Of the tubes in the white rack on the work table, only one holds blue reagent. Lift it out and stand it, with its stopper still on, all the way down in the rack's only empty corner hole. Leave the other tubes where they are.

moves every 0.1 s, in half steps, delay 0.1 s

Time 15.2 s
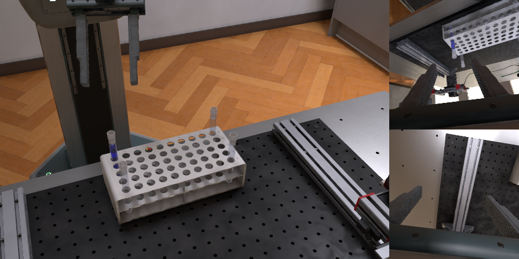C539 R422591332500600500593500538128e356557373 L465597395506570429600501509070e544549437

L499498503
hold
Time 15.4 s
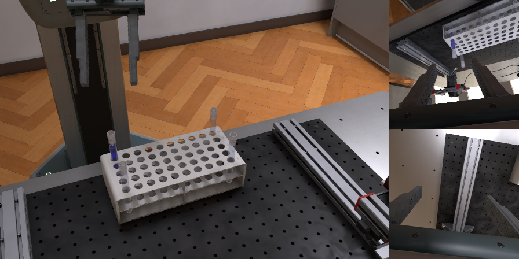C539 R422591332500600500593500538128e356557373 L464597395506570429600501509070e544549437

hold
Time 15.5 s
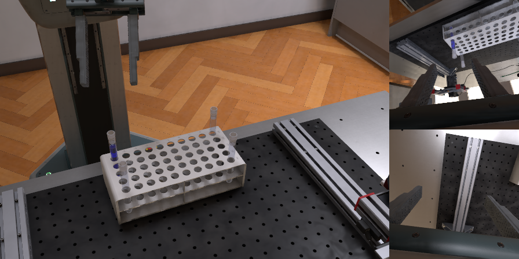C539 R422591332500600500593500538128e356557373 L464597395506570429600501509070e544549437

L499498503
done
